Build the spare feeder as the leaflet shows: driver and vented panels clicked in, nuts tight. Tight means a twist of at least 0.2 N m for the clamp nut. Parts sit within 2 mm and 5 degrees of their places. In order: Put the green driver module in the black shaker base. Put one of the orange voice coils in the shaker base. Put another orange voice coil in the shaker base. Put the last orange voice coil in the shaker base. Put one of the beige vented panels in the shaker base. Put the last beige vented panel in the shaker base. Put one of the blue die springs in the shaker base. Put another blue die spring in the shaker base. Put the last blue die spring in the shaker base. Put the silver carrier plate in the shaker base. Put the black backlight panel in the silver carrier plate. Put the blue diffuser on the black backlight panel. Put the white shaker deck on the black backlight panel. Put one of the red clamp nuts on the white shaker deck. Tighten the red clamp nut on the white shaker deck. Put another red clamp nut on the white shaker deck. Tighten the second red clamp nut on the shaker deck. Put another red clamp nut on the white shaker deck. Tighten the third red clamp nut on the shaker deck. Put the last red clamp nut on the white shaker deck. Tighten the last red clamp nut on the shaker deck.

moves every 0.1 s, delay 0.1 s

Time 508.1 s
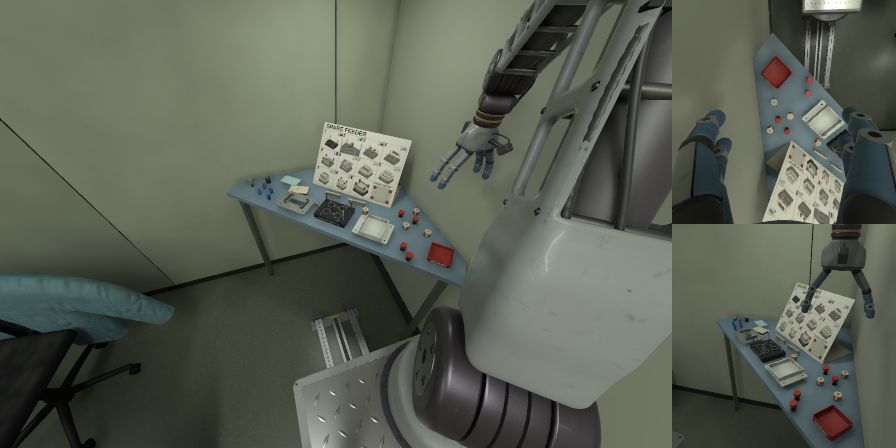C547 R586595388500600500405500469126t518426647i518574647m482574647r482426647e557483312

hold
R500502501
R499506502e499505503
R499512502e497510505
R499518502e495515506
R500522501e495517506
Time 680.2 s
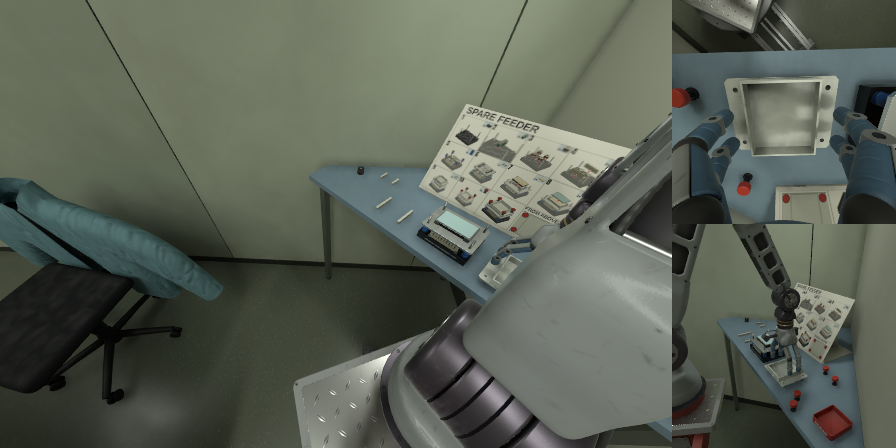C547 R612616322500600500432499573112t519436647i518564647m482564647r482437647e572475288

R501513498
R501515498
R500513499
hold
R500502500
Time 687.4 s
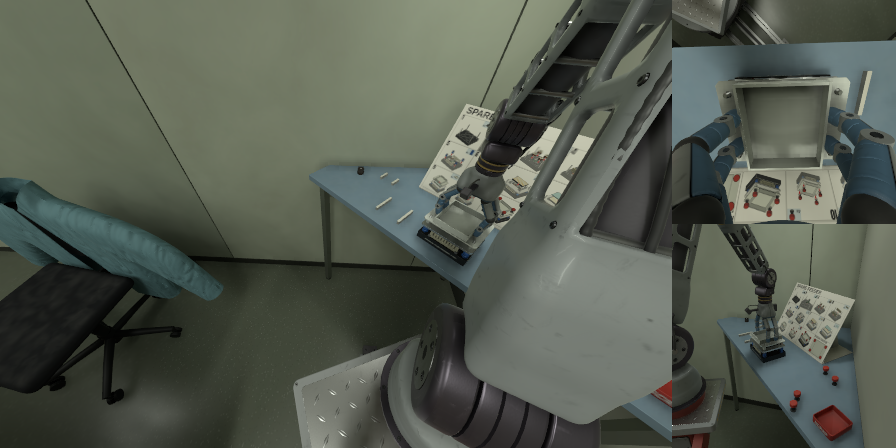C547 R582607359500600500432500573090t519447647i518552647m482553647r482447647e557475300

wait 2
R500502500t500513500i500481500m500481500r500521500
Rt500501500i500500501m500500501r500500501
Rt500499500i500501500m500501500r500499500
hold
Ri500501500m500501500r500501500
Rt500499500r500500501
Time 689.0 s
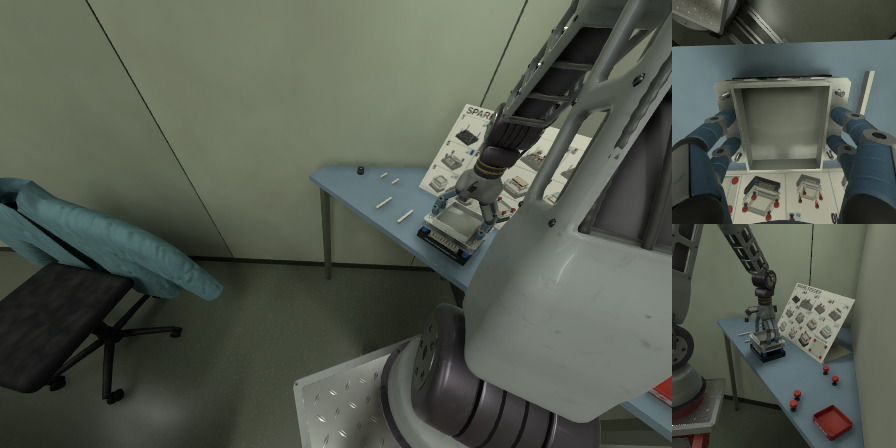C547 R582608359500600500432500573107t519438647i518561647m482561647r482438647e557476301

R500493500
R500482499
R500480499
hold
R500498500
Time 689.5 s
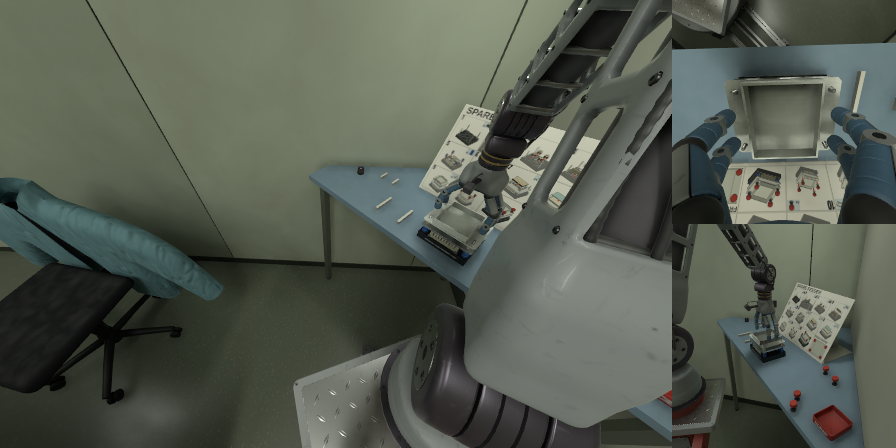C547 R582602359500600501432499573107t519438647i518561647m482561647r482438647e555474297

R500500500
hold
R504496499t500504500i500497500m500498500r500502500
R511488496500499500500t500507500i500494500m500494500r500506500
R524487492500498500500t500510500i500491500m500491500r500509500
R538494487500497500500t500509500i500489500m500490500r500511500
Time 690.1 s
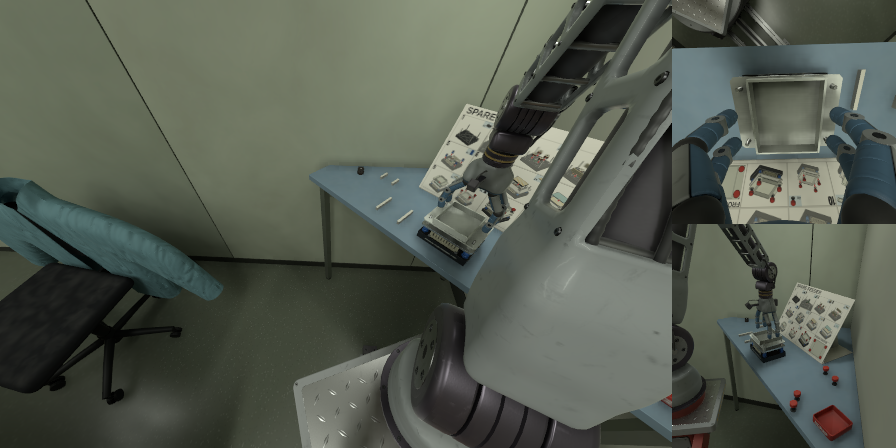C547 R584600358500600501432499573101t519442647i518558647m482559647r482440647e555473295

R547503482499497500500t500507500i500489500m500489500r500511500
R549509479499496499500t500505500i500489500m500489500r500511500
R549512478500495499500t500505500i500489500m500489500r500511500
R550511479500495499500t500506500i500488500m500489500r500511500
R550511479500495500500t500507500i500488500m500489500r500511500
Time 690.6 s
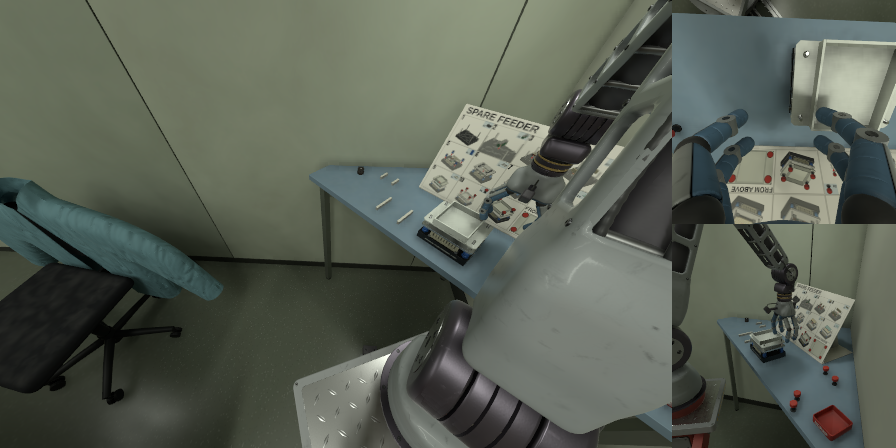C547 R608601350500600500427500568073t519453647i518542647m482542647r482457647e565475294

R548509479500496499500t500508500i500488500m500488500r500512500
R548510478500496499500t500509500i500488500m500488500r500512500
R548511478499495499500t500510500i500488500m500488500r500512500
R549514479499495499500t500510500i500494500m500494500r500506500
R547517482500496499500t500510500i500495500m500494500r500506500
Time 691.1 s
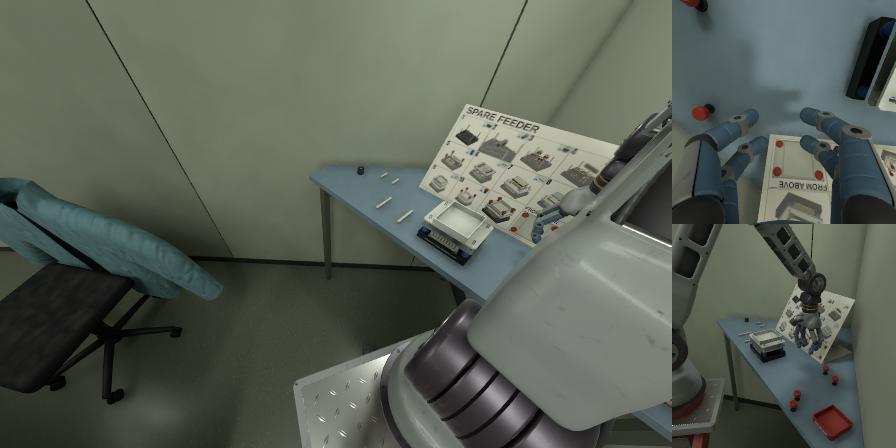C547 R634607339499600500421499562042t519466647i518524647m482525647r482474647e580480295

R540520486500497500500t500511500r500505500
R527522490t500506500
R514519494500499499500m500498499r500502499
R505510498t500502500
hold
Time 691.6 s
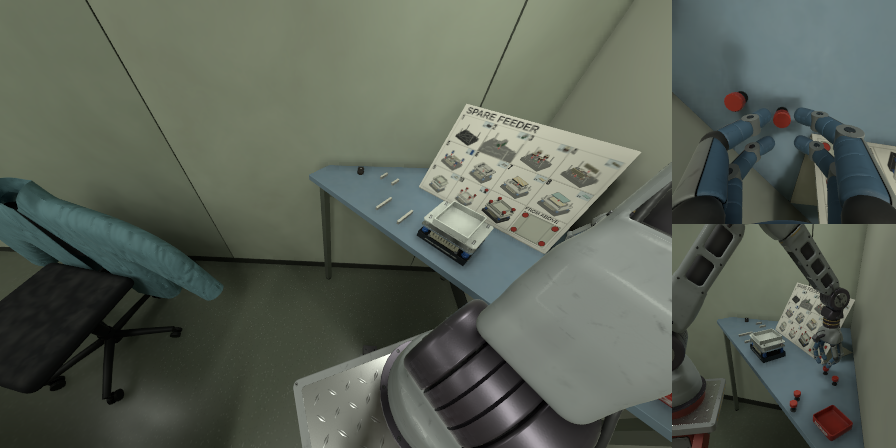C547 R651617333499600500418499558025t519479647i518519647m482519647r482481647e595488296

Rt500502500
hold
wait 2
R499499500
hold
hold
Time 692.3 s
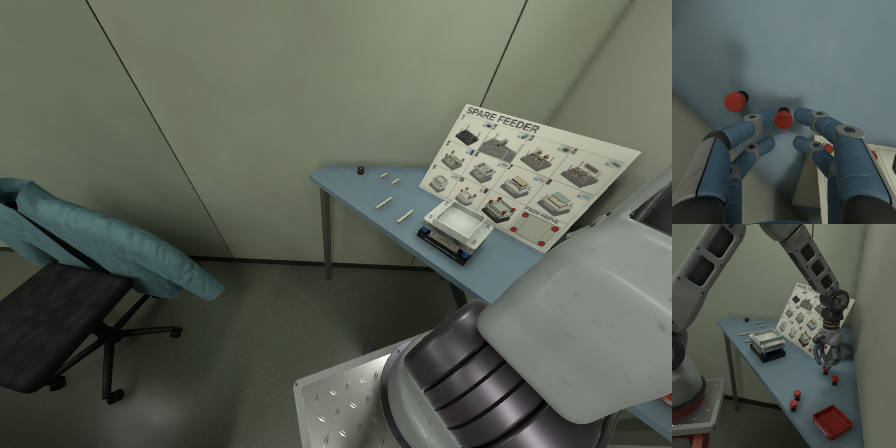C547 R652617333500600500418500557023t519481647i518519647m482518646r482481646e595489296

hold
R500508499
R500514498
R499515498
R499511499
hold
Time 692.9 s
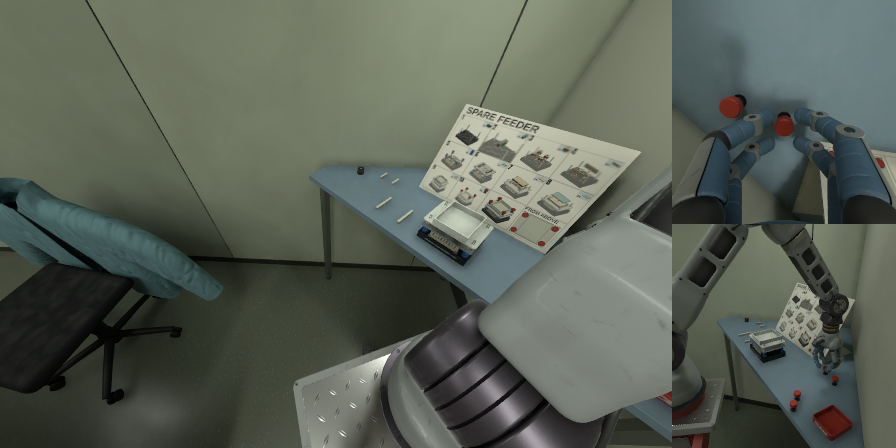C547 R651622332500600500418500557023t519481647i518519647m482518646r482481646e596490297

R500502501
hold
R500500500
Rt500502500i500498500m500499501r500501501
Rt500506500i500494500m500496501r500504501
hold
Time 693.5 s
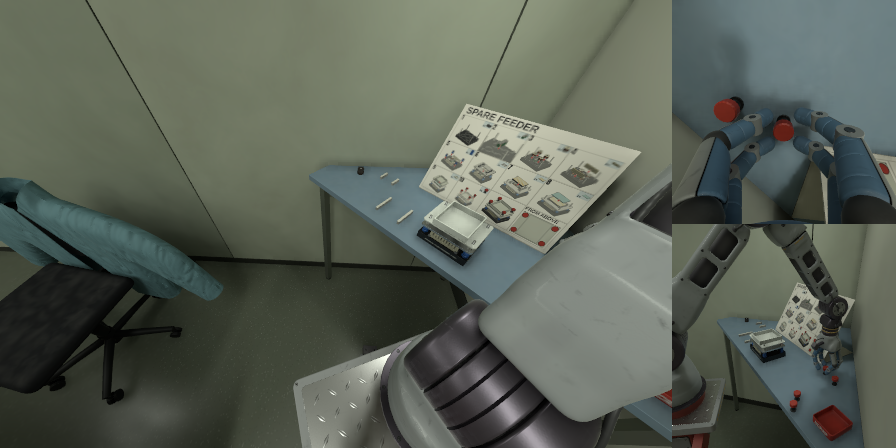C547 R651623332500600500418500557022t519481647i518519647m482518646r482481646e597491298

Rt500506500i500494500m500494500r500506500
Rt500506500i500494500m500494500r500506500
Rt500506500i500494500m500494500r500506500
Rt500506500i500494500m500494500r500506500
Rt500505499i500494499m500494499r500506499
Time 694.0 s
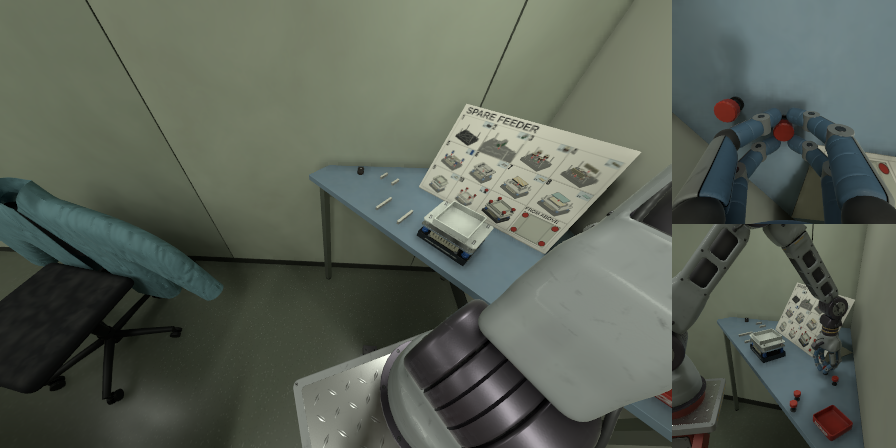C547 R651623332500600500418500557003t519491647i518510647m482511647r482489647e597491298

R500499500t500503499i500496498m500495498r500505498
R500495500t500511495i500483492m500483492r500516492
R500490500t500519489i500473484m500473484r500526484
R499484500t500517491i500475486m500476487r500524487
R499481500m500477487
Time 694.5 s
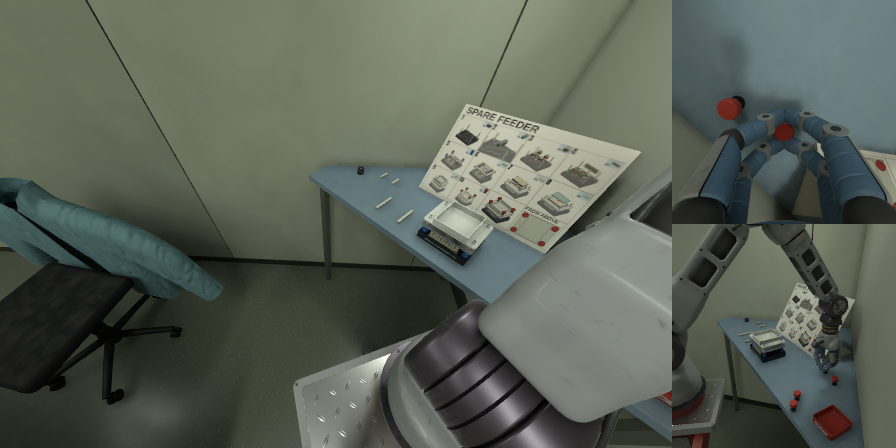C547 R651621332500600500418500557000t519495646i518506646m482505646r482494646e596490297

R499486500
hold
hold
hold
R493492504500495500500
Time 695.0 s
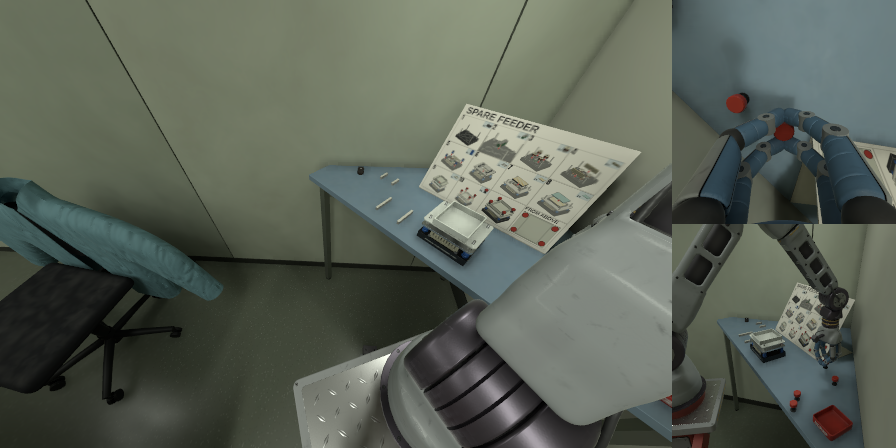C547 R651616332500600500418500557000t519496646i518506646m482505646r482494646e593487296

R484484508500488500500
R473482513500479500500
R464486517500473500500
R459487519500469500500
R459487520500467500500
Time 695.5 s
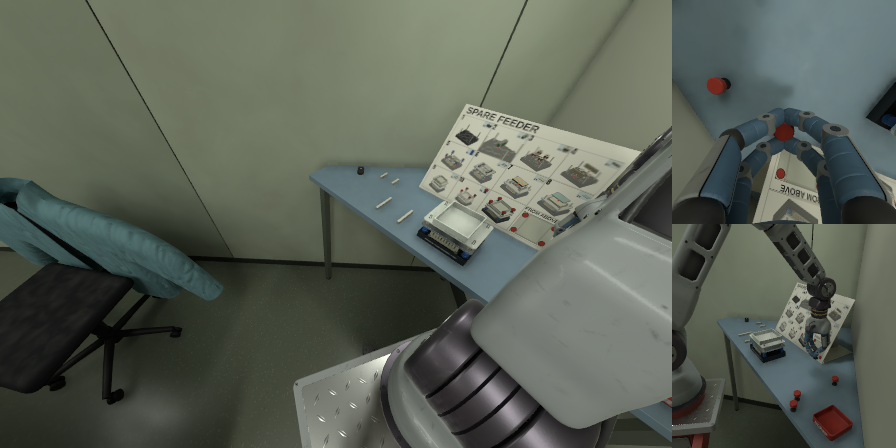C547 R638609338501600500404500528000t519496646i518506646m482505646r482494646e585482295

R460487519500467501500
R461487519500467501500
R461486519500467500500t499518491i500474485m500476486r500525486
R460484520500467500500t499518490m500475485r500525485
R460486520500469501500i500473484r500526485
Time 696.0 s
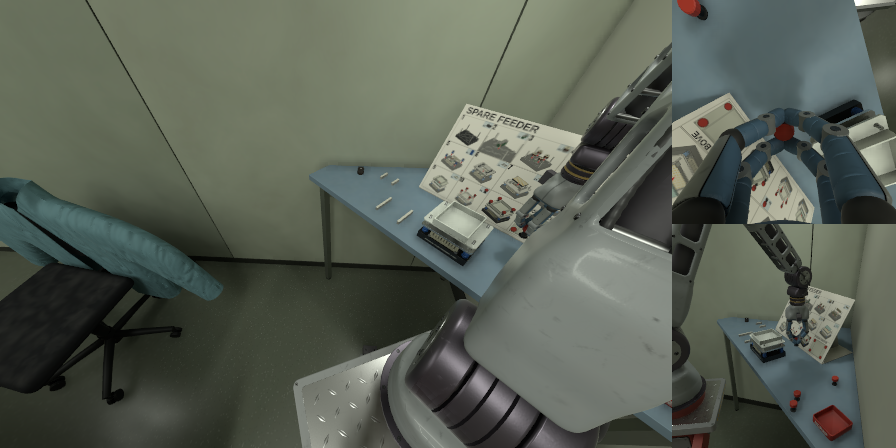C547 R617602347501600500405501468000t519496646i518506646m482505646r482495646e571477295

R462490518500473501500t500519488i500471482m500473483r500527483
R470498514500480501500t500521488i500470481m500471482r500529482
R479504510500487500500t500521487i500469480m500471481
R489505506500494500500m500470481r500530481
R496502502i500468479m500470480
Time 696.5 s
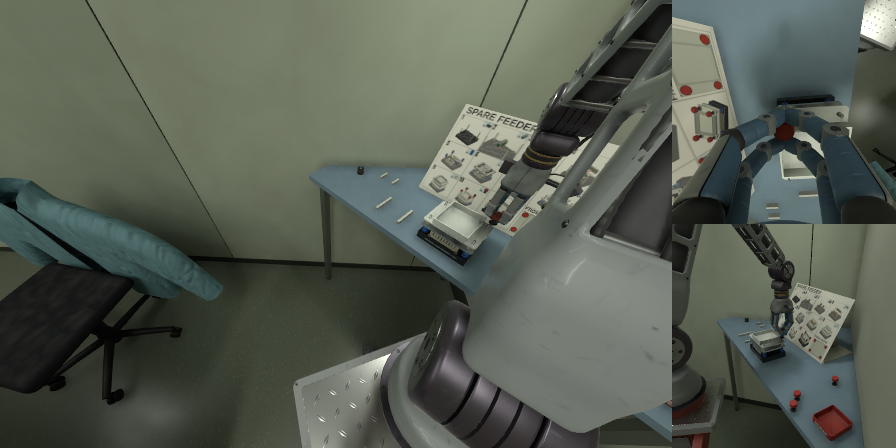C547 R601599355501600500424500435000t519496646i518506646m482505646r482495646e562474295

Rt500522487r500531480
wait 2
R501501500
R501502500
R501504500
R500506500
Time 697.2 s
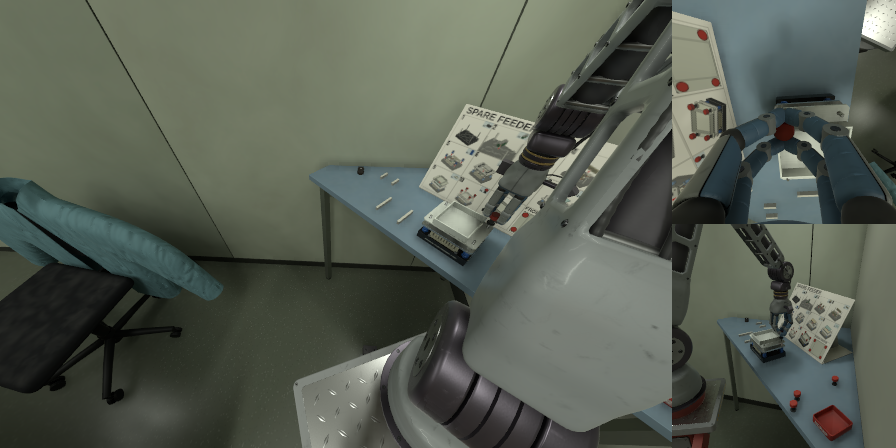C547 R601600355500600500424500435000t519496646i518506646m482505646r482495646e562475296

R500508500
R500507500
R500505500
hold
hold
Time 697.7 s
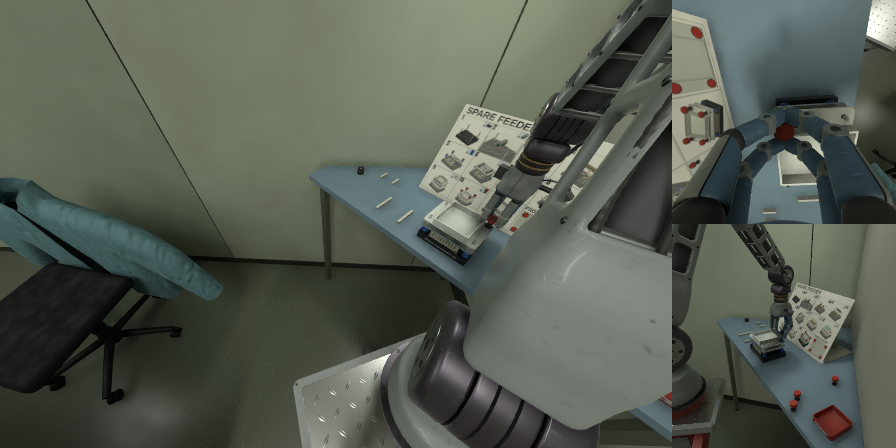C547 R601603355500600500424500435000t519496646i518506646m482505646r482495646e563475298

R500501500500523500500
R500501500500545500500
R500502500500556500500
R500502500500557500500
R500501500500557500500
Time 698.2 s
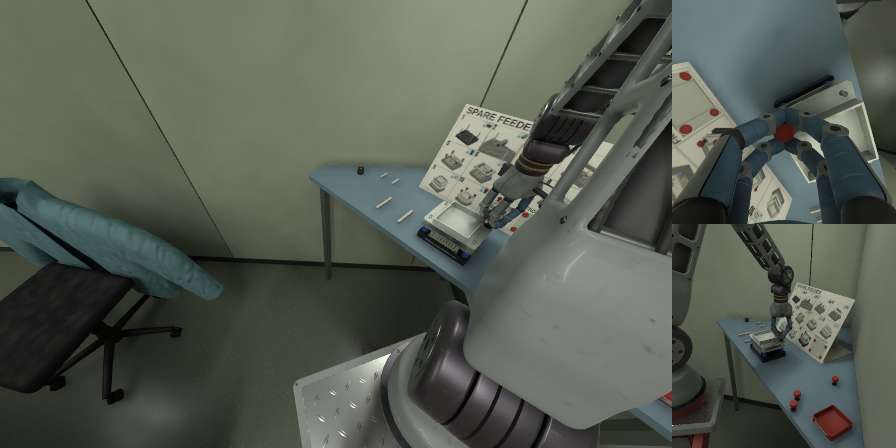C547 R601604355500600500402500481000t519496646i518506646m482505646r482495646e563476298

R500500500500556500500
R500500499500557500500
R500500499500557500500
R500500499501557500500
R500500500500557500500
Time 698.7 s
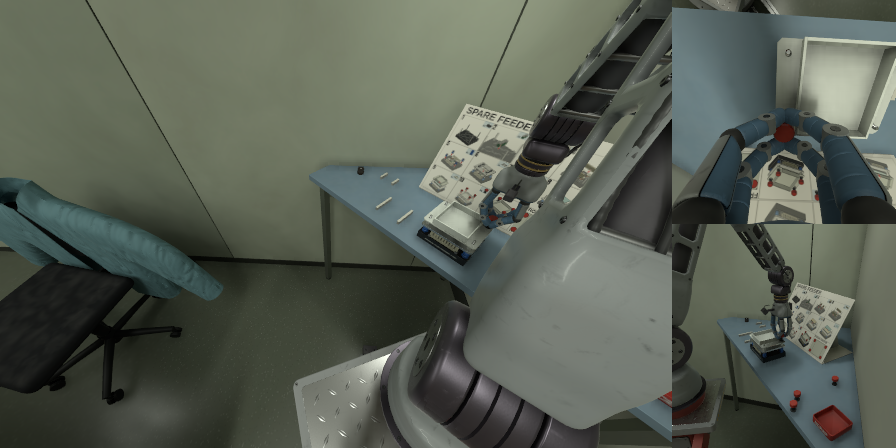C547 R601604355500600500433500574000t519496646i518506646m482505646r482495646e563476298

R500500500500557500500
R500500500500557500500
R500499499501557500500
R500500499500556500500
R500500500500556500500
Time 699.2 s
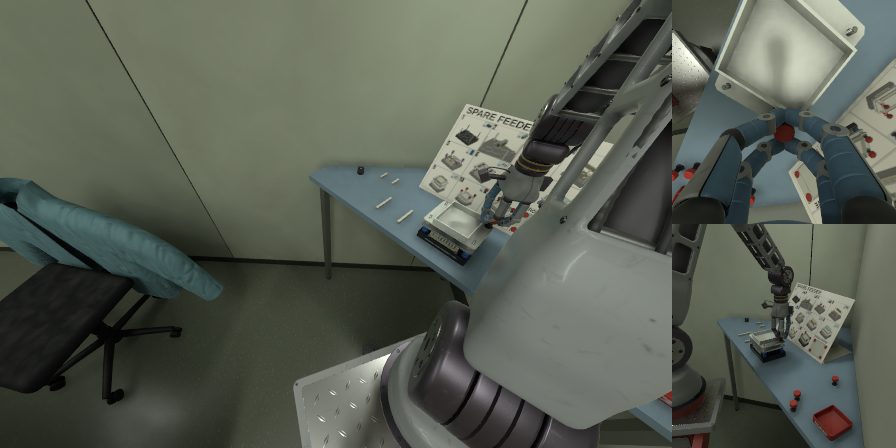C547 R601604355500600500530500595000t519496646i518506646m482505646r482495646e563476298

R500500501500557500500
R500500500501557500500
R500500500500557500500
R500499500500557500500
R500500500500557500500
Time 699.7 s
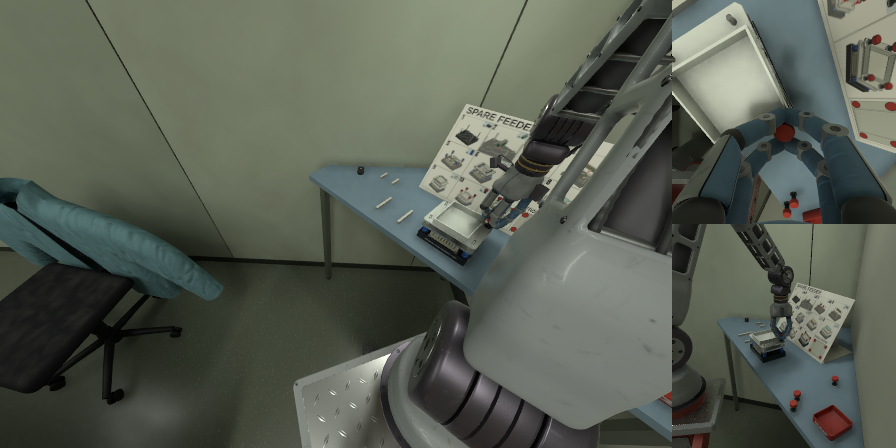C547 R601604355500600500597500524000t519496646i518506646m482505646r482495646e563476298

R499500499501557500500
R499500499500557500500
R500500500500557500500
R500500500500556500500
R499500499500556500500
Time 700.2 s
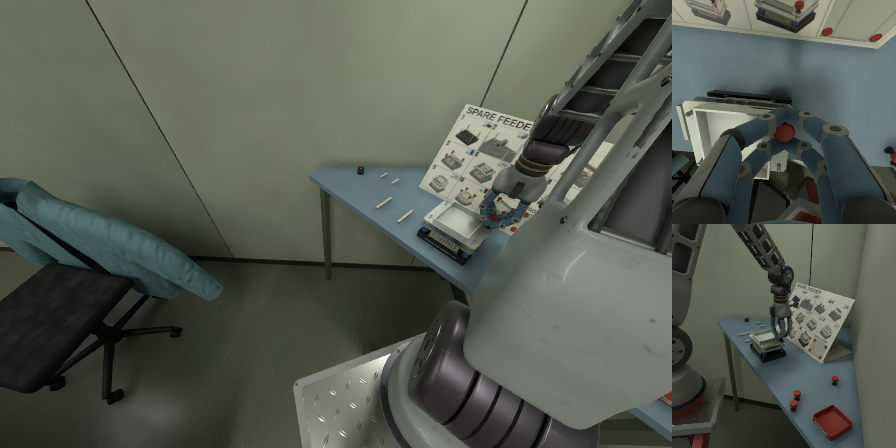C547 R601604355500600500570500428000t519496646i518506646m482505646r482495646e563476298

R499499499500557500500
R500499500500557500500
R500500500500553500500
R500500500500534500500
R499500500500513500500
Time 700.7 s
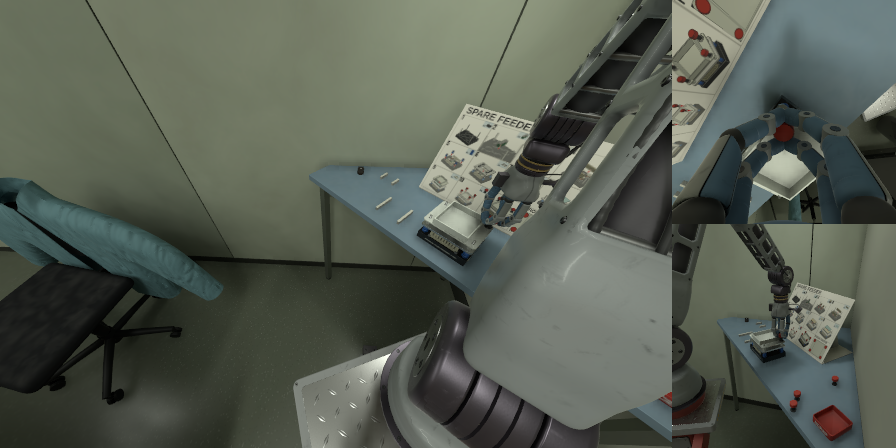C547 R601604355500600500477500403000t519496646i518506646m482505646r482495646e563476298

Rt499519489i500471482m500472483r500527483
Rt499515492i500476487m500478488r500522488
R500500500500498500500t499516491i500475486m500477486r500523487
R500499500500489500500t500508494i500484491m500486491r500514492
R500499500500476500500t500493499i500503498m500504498r500496498
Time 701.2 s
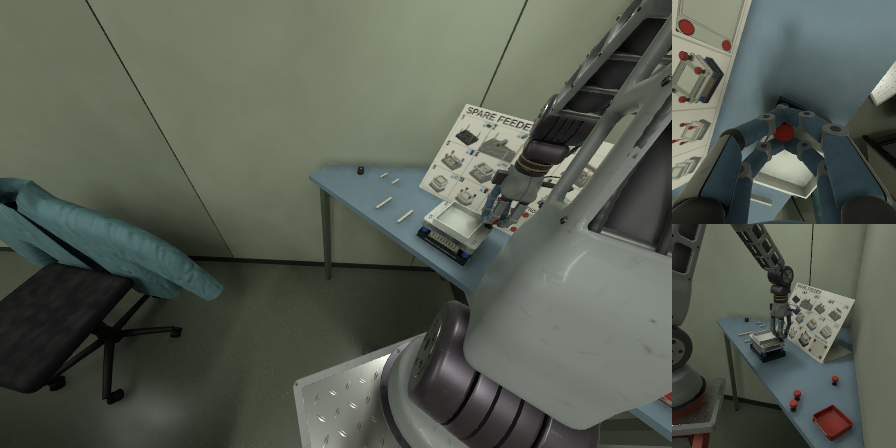C547 R601604355500600500468500405000t519496646i518506646m482505646r482495646e563476298

R500500500500461500500t500482500i500516500m500517500r500483500
R500500500500450500500t499483501i500518501m500518501r500483501
R500500500500446500500i500515502m500514502r500486502
R500500500500445500500i500507501
R499500499500444500500i500502500
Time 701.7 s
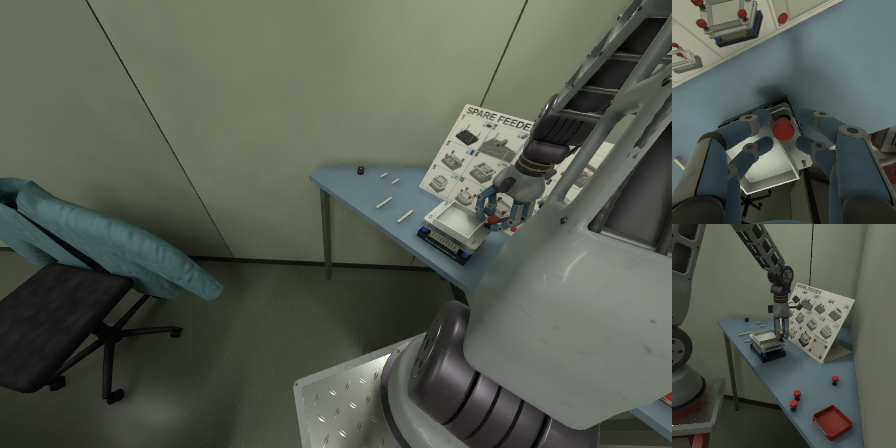C547 R601604355500600500545500411029t518477646i518522647m482522646r482478646e563475298

R498499498500444500500
R499499497500444500500
R501500496500444500500
R503501496500445500500
R503500497500445500500
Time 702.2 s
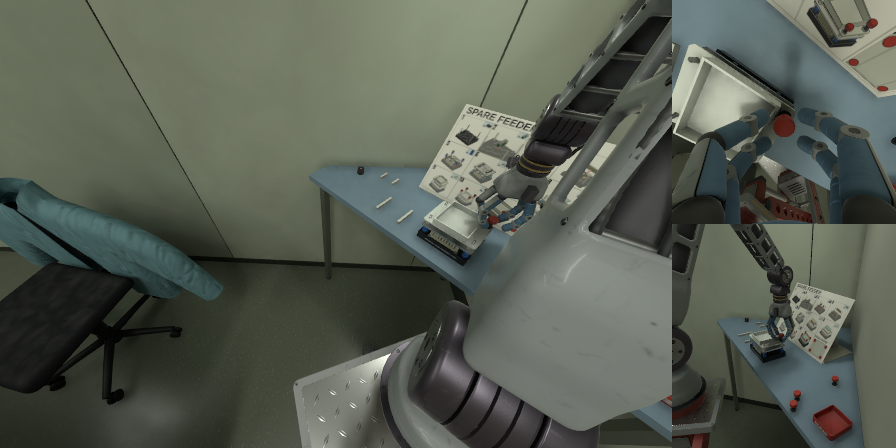C547 R600603353500600500600500492031t518477646i518523646m482523646r482477646e563475297

R504500498500444500500
R505500499500444500500
R507500501500444500500
R508500502500445500500
R507500504500445500500
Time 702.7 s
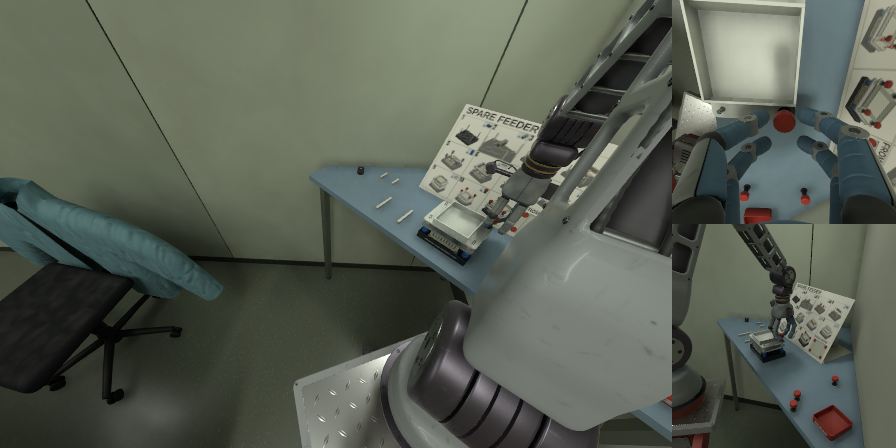C547 R603603353500600500560500580031t518477646i518523646m482523646r482477646e564475297

R505500506500444499500
R503500507500444499500
R500499508500444500500
R498499508499444500500
R496500507500445500500
